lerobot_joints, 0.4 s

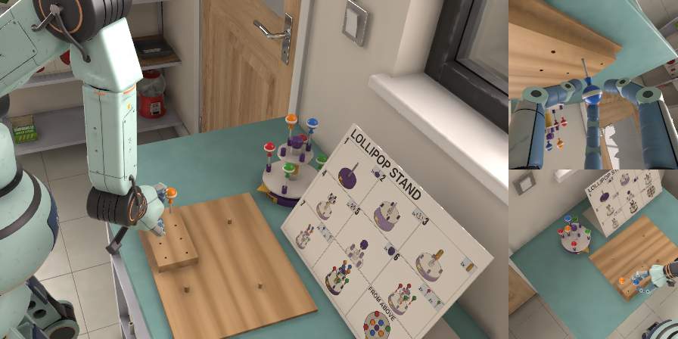R joints 46 41 138 -101 -48 -42, 303 -80 88, 38 60 -71, -23 80 55, 34, tips 0 -25 147, 21 12 146, -22 13 147. Torso joints 320. Base. Camera 114 -968 911, 34 71 -61, 92 -38 6
{"j1.pos": 46.2, "j2.pos": 41.0, "j3.pos": 138.1, "j4.pos": -100.9, "j5.pos": -47.6, "j6.pos": -42.3, "grip.pos": 24, "thumb_x.pos": 0.0, "thumb_y.pos": -25.3, "thumb_z.pos": 146.9, "index_x.pos": 21.3, "index_y.pos": 12.2, "index_z.pos": 146.3, "middle_x.pos": -22.3, "middle_y.pos": 12.8, "middle_z.pos": 146.9, "t1.pos": 320.1, "forward.pos": 0.0, "left.pos": 0.0, "turn_left.pos": 0.0}

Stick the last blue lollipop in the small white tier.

{"j1.pos": 46.1, "j2.pos": 41.0, "j3.pos": 138.2, "j4.pos": -100.6, "j5.pos": -47.5, "j6.pos": -42.5, "grip.pos": 16, "thumb_x.pos": 0.0, "thumb_y.pos": -19.3, "thumb_z.pos": 146.9, "index_x.pos": 17.3, "index_y.pos": 10.3, "index_z.pos": 147.3, "middle_x.pos": -17.3, "middle_y.pos": 9.8, "middle_z.pos": 146.9, "t1.pos": 320.1, "forward.pos": 0.2, "left.pos": -0.1, "turn_left.pos": 0.0}
